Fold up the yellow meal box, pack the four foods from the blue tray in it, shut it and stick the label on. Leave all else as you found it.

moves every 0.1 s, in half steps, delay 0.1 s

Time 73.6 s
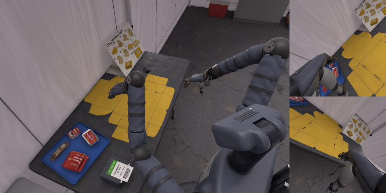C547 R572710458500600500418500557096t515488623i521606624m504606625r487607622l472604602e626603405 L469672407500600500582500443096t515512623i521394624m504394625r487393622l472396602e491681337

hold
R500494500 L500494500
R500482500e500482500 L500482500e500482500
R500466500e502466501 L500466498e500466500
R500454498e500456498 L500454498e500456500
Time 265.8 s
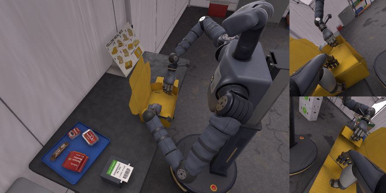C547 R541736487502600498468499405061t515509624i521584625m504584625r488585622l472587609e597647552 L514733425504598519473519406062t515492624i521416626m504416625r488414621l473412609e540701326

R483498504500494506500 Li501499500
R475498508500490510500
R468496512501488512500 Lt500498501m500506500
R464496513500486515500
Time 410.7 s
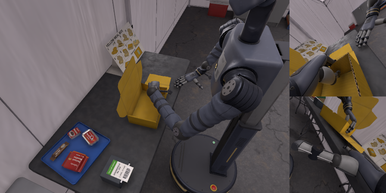C547 R574755508477597492408476469096t623504534i526643597m504653602r482644598l462623585e644647540 L514734479504596529492530405000t515453620i526442627m504440630r489442622l474434610e541691371

R468502506500498500500
R463502507
R463502507502498500500 L500500500
R463502507500496500500
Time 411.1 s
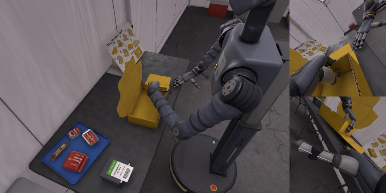C547 R568755510477597492408476468096t623504534i526643597m504653602r482644598l462623585e641649541 L514734479504596529492530405000t515453620i526442627m504440630r489442622l474434610e541691371

R463502507
R463502509500498500500
R467502508 L500502500
R479500505500498500500 L500504500
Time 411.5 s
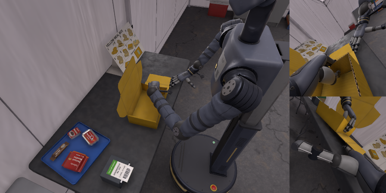C547 R560756512478597491409476467096t623504534i526643597m504653602r482644598l462623585e636651542 L514734479504596529492530405000t515453620i526442627m504440630r489442622l474434610e541691371

Rr500501499 L500506502
L500510502
L502514501
R500500500 L502516501
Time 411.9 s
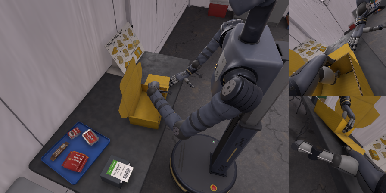C547 R558756512478597491409476466096t623504534i526643597m504653602r482645597l462623585e634652542 L514736480504596529492529405000t515453620i526442627m504440630r489442622l474434610e541691372

L500518502
Rm500501499 L500522502
Rm500502498r500500501 L500520502502498500500l500501500
Rm500502497 L500514500
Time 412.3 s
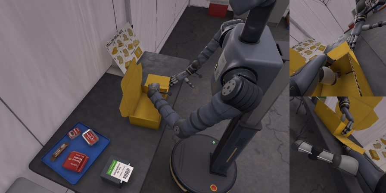C547 R558756512478597491409476466096t623504534i526643597m504653603r482645597l462623585e634652542 L515740480504596529492529405000t514454620i526442627m504441630r489442622l474434610e542691373

Rm500502497 Lm500508497l500502500
Rm500502497r500500499
Rm500502497r500501498 Ll499501501
Rr500500499 Ll499499501
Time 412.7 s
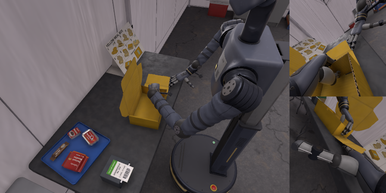C547 R558756512478597491409476466096t623504534i526643597m505654601r483645598l462623585e634652542 L515740481504596529493529405000t514454620i526442627m504441630r489442622l474436610e543691374

hold
Rm499501500r500499501
Rm498498503
Rm498497505 L501506498
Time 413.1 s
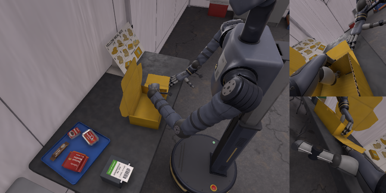C547 R558756512478597491409476466096t623504534i526643597m504654602r482645597l462623585e634652542 L515740481504596529493529405000t514454620i526442627m504441630r489442622l474435611e542691374

Rm499497504
Rm500499500
Rm501502498
Rm501504495r500500501 L501508496
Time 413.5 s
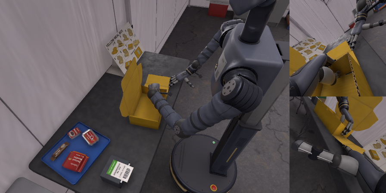C547 R558756512478597491409476466096t623504534i526643597m503651606r482644598l462623585e634652542 L515740481504596529493529405000t514454620i526442627m504441630r489442622l474435611e543691374

Rm502504495r500499502
Rm501504495
Ri501501499m501504494r500499500
Rr500501499
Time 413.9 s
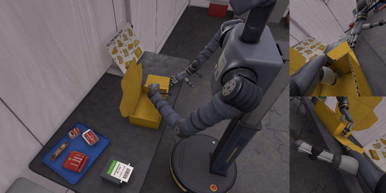C547 R558756512478597491409476466096t623504534i527643597m505654602r483643600l462623585e634652542 L515741481504596529493529405000t514454620i526442627m504441630r489442622l474435611e543691374

Rm500504495r500502498
R498498500500498500500m500504494
R493494504500494500500r500501499
R485490508500490502500i499500500m500504494r500502498
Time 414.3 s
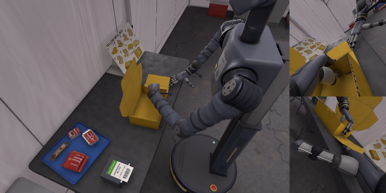C547 R558756512478597491409476465096t623504534i527644596m505655600r482645597l462623585e633652543 L515741481504596529493529405000t514454620i526442627m504441630r489442622l474435611e543691374

R482486511500486502500m499504494
R481482513500484500500i499500500r500502498
R479480516500484500500i499500499m499504494
R477480514500482500500i499502497
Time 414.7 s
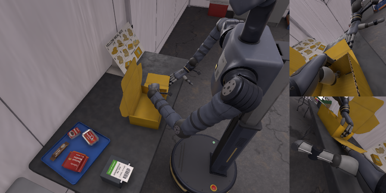C547 R554753515478597489415476454096t623504534i528642599m504656598r482647595l462623585e625646547 L514741481504596529493529405000t514454620i526442627m504441630r489442622l474435611e543691374

R477478514500482500500i498504495r500499501 Ll501498499
R476478512500482500500i498506493m501501499r500498502 Ll501496499
R478478510500482500500i499505494m501500501r500498502 Ll501495499
R477476506498482500500m501499501 Ll500500499
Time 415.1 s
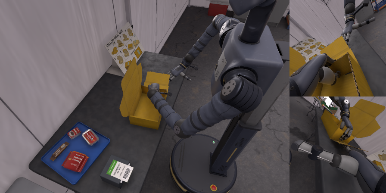C547 R549749518480597487421476443096t623504534i525645595m504658597r482646597l462623585e620643549 L514741481504596529493529405000t514454620i526442627m504441630r489442622l475432610e543691374

R479476505498482500500i502501499m500498503 Ll500503500
R477478506498482500500i504499501m500496504
R477480506498482500500i505497504
R476480504498484500500i504497503
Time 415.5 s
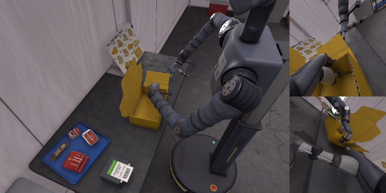C547 R545744519481597483430475433096t623504534i528644596m505654601r482645597l462623585e615641550 L515741481504596529493529405000t514454620i526442627m504441630r489442622l475434610e543691374

R476480502498484500500i502498501
R474480502498484500500i498504495
R472480503497484503500i495505494m500500501
R473480500495486503500i492507491m499499502
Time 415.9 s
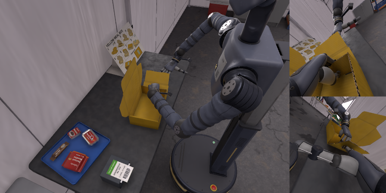C547 R539739520483596479441473424096t623504533i528643598m505653602r482645597l462623585e610640551 L515741481504596529493529405000t514454620i526442627m504441630r489442622l475434610e543691374

R475478498495486503500i492507491m500501500
R478478495495486503500m500501499
R481480490493488506500i500502498
R482482486493490504500i507497505m500500499
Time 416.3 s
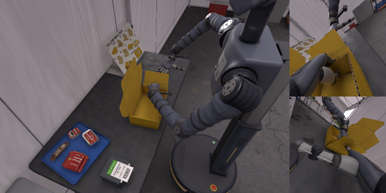C547 R535735519483595474448469420096t623504534i520648590m504653602r482645597l462623585e607641551 L515741481504596529493529405000t514454620i526442627m504441630r489442622l475434610e543691374

R484484485493492504500i510497505
R488486484495494503500i510498503
R490490486495496503500i504499500m500503496
R491494490497496503500i499501499m501505495
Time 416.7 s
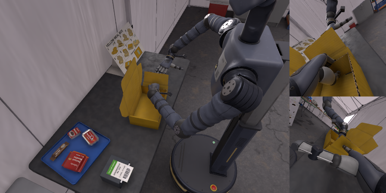C547 R531732516481593468454463419096t623504533i531645596m504651604r482645597l462623585e605642550 L514741480504596529493529405000t514454620i526443627m504442630r489442622l475434610e543691373

Ri496499501 Ll499501500
Ll499502500
R500498500m501504495 L502506500
hold
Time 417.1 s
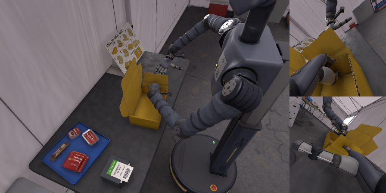C547 R531731515481593468455463419096t623504533i527644597m504654602r482645597l462623585e604642550 L514740480504596529493529405000t514454620i526443627m504442630r489442622l474435610e543691373

Rm501504494 Ll501501501
R498498500498498500500t490489532i495467524m500452524r505457524l508483516 Ll501500501
R495494503496494501500t468482561i494453529m500447525l510478519
R490492509494490501500t439483574
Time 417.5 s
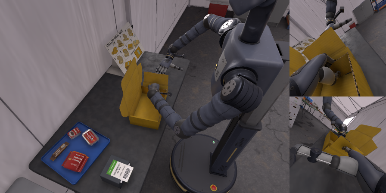C547 R530731516482592466457461418096t613494564i523617618m504618623r486613618l468611598e603643550 L515741481504596529493529405000t514454620i526443627m504442630r489442622l474436611e543691374

R484488512492488502500t414495560r501487503 Ll499497499
R483484513492486502500t421506533m500495500r500493501 Ll499495499
R481482513490484502500m500496500l501498501 L501508498
R481482513490482502500t479508503m500496500 Ll500499500
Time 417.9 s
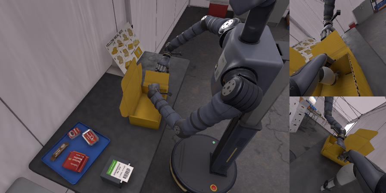C547 R527727518483589458467455417093t520491624i521597626m504600625r487598621l471600604e598645549 L515741481504596529493529405000t514454620i526443627m504441630r489442622l474431610e543691374

R483484513490484502500t495506501i500499500m499500500l501498501 Ll501503500
R486486512492486502500t499511502i500495501m500499500 L501506496
R490488509494488501500t500517502i500492501m500498500
R493492506496492501500t500517502i500492501m500497500 L501508496
